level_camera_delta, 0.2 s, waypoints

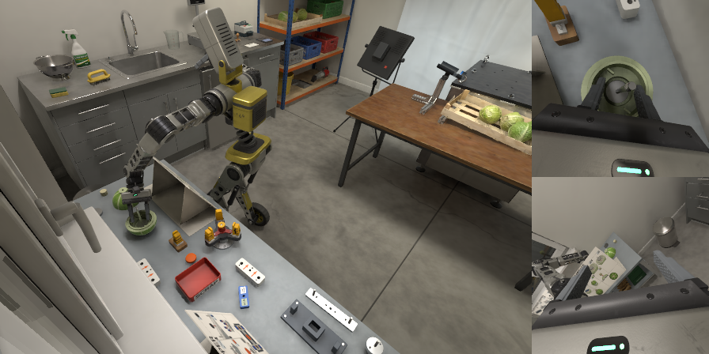R -335 556 1541, -71 50 -50, -29 43 85, 110. L -504 971 831, 14 81 -57, -97 -1 -24, 51. Base. Camera 1041, 3 65 76, 100 -4 0

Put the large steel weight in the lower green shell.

L500500500500500500500 B500500500
